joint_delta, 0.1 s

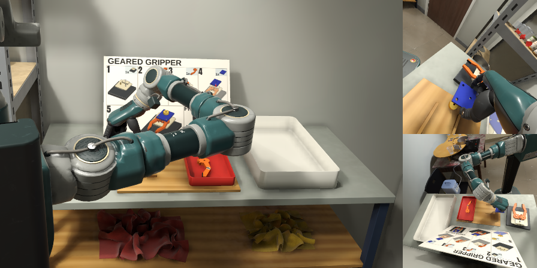R joints 115 85 -111 97 124 -74 -62, 447 -360 80, 1 0 -100, 35 94 0, 34, tips 16 13 124, 15 81 125, 6 44 67, -10 40 59, -21 39 54. Torso joints 584. Base. Camera -683 12 656, 80 -44 -41, -46 -89 7

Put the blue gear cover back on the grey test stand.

R529424476471515534558485t501517497i502483497m500500498r500501498l500500498 B500500500
